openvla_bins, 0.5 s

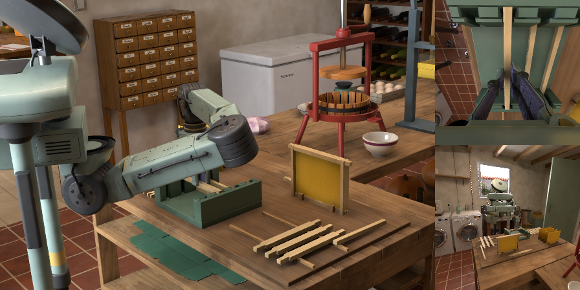R -54 97 1818, 5 95 31, 78 -23 58, 11. Base. Camera 1583, -5 -95 -31

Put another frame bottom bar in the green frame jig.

129 136 131 128 128 128 1 128 128 128
